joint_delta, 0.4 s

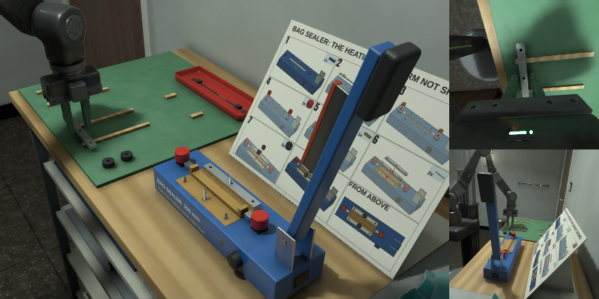R joints -121 41 99 0 40 117, -108 411 38, 0 0 -100, -5 100 0, 26. Torso joints 472. Base. Camera 816 198 571, -70 45 -55, 53 85 1

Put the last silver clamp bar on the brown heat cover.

R501503502500494499500
